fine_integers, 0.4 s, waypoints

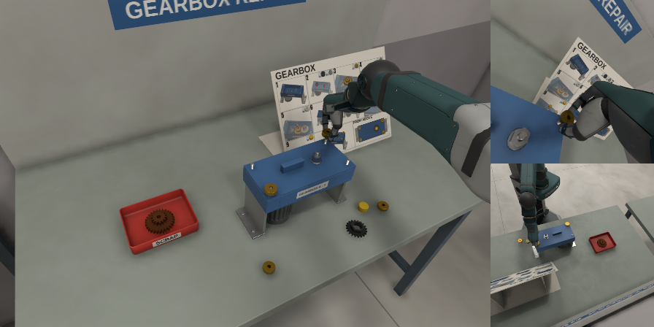R 477 -522 190, 0 0 -100, 61 -79 0, 14, tips 15 27 125, 16 66 125, 6 44 63. Base. Camera 369 170 699, 32 -65 -69, -88 -47 3
47659,-52151,19013,29745,10053,3,1373,1550,2668,12461,1565,6638,12535,639,4443,6314,0,0,0

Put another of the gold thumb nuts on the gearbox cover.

47555,-52146,18633,29788,10017,-65,0,1638,3419,12229,1616,5943,12372,641,4448,6310,-8,0,0
